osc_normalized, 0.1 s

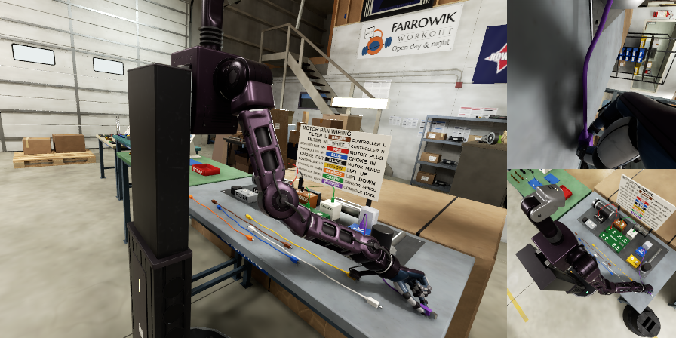R 349 -583 14, -7 -76 -64, 100 -10 0, 2, tips 13 29 104, 13 50 105, 5 37 53, -8 35 48, -18 34 43. Base. Camera -333 -679 463, 63 74 -24, 77 -64 8

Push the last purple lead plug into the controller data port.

[-0.003, -0.001, 0.098, 0.000, 0.000, 0.000, 1.00, 0.000, 0.000, 0.000, 0.000, 0.000, 0.000, 0.000, 0.006, -0.005, 0.000, 0.000, 0.000, -0.002, 0.006, -0.001, 0.000, 0.000, 0.000]
